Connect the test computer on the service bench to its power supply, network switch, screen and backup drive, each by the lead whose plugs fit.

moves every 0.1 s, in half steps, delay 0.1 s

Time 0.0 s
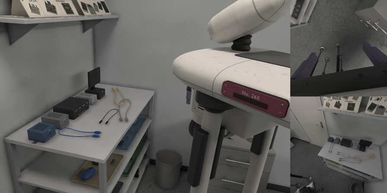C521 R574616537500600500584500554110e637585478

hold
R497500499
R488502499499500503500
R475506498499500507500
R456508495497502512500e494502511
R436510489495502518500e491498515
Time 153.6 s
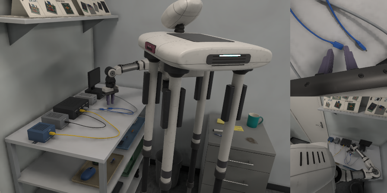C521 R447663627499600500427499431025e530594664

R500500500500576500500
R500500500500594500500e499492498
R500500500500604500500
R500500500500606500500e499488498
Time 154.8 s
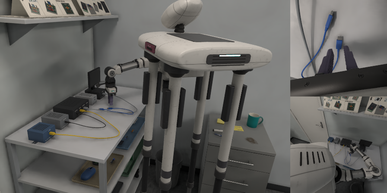C521 R447663627500600500467500595025e529588662

R500498500500530500500
hold
hold
hold
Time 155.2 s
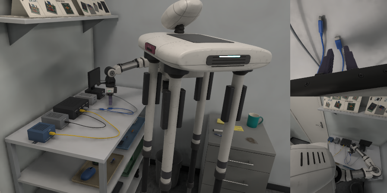C521 R447663627500600500494500600025e529587662

R500506500
R500510500
R500518500500498500500
R501522502e496504502
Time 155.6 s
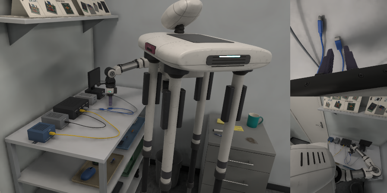C521 R447664627500600500493500600025e529588662

R501524502500498500500
R500524500500498500500
R502526499
R503522501
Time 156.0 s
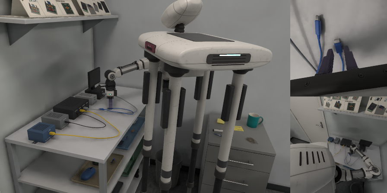C521 R447669627500600500492500600025e528590663

R500516500
R500512500
hold
R500502500
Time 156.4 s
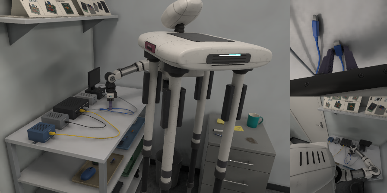C521 R447672627500600500492500600025e528592663

hold
hold
R500500500500500500475
hold
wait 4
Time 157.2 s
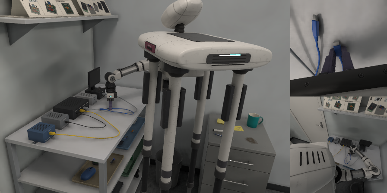C521 R447672627500600500492500600015e528592663

hold
hold
R497490503500502500500
R492480506500504500500
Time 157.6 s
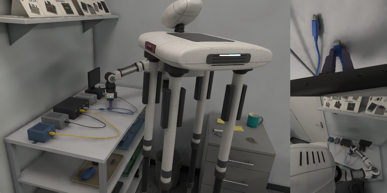C521 R447672627500600500492500600015e528592663

R487476510500508500500
R483478512500510500500
R478480519500514500500e489488496
R474484525500516500500
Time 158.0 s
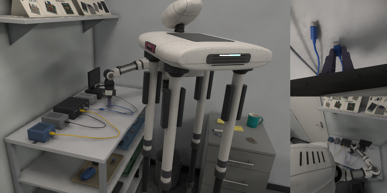C521 R445668629500600500498500600015e527591663

R472488530500516500500
R471490533500516500500
R469492534502518499500
R466494533502518499500
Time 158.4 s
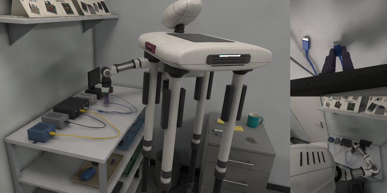C521 R439665636500600500510500600015e524590662

R465494531500516500500e475496494
R465496529500514500500
R463496525501512502500
R463500521501510502500
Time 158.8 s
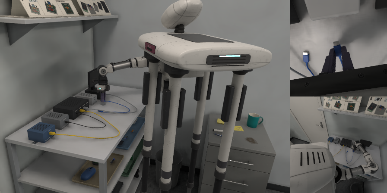C521 R431664642501600500521500598015e519590661

R466500517500508500500
R471500513
R479500507502504499500
R485502505
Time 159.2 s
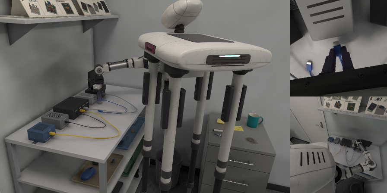C521 R425664645501600500526500597015e513591659

hold
hold
R500500500
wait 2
R497500499
R496500500
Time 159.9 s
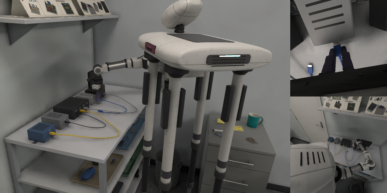C521 R423664645501600501527499596015e511592659

R494502501
R494502501
R494502501
R494500501
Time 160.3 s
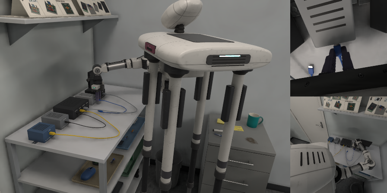C521 R422664645501600501527499596015e510592659

R492500501
R492502501
hold
R494500501
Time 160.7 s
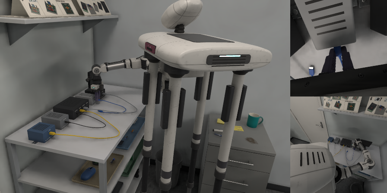C521 R421664646501600501527499596015e509592658

hold
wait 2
R495500502
hold
R493500503499500503500
